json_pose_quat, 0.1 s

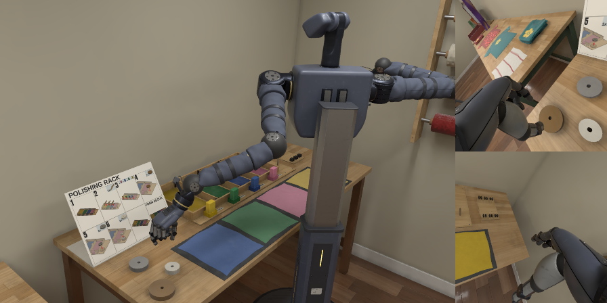R 419 -321 497, 0 0 -100, 100 0 0, 96, tips 15 -12 123, 21 106 124, 4 106 125, -13 107 122, -28 104 102. L -347 627 191, 1 0 -100, 45 -89 1, 28, tips 15 -17 125, 15 -77 126, 6 -44 74, -10 -40 66, -22 -40 59. Base. Camera -1539 505 1009, 92 -7 -38, -6 -100 4
{"right": {"position": [0.419, -0.321, 0.497], "rotation": [0.000, -0.707, -0.707, 0.000], "gripper": 0.096, "thumb": [0.015, -0.012, 0.123], "index": [0.021, 0.106, 0.124], "middle": [0.004, 0.106, 0.125], "ring": [-0.013, 0.107, 0.122], "little": [-0.028, 0.104, 0.102]}, "left": {"position": [-0.347, 0.627, 0.191], "rotation": [0.002, 0.973, 0.231, 0.005], "gripper": 0.028, "thumb": [0.015, -0.017, 0.125], "index": [0.015, -0.077, 0.126], "middle": [0.006, -0.044, 0.074], "ring": [-0.010, -0.040, 0.066], "little": [-0.022, -0.040, 0.059]}, "base": [0.000, 0.000, 0.000]}

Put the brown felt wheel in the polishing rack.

{"right": {"position": [0.420, -0.321, 0.497]}, "left": {"position": [-0.380, 0.638, 0.196], "rotation": [0.000, 0.972, 0.234, -0.001], "thumb": [0.016, -0.017, 0.125], "index": [0.015, -0.077, 0.125]}}
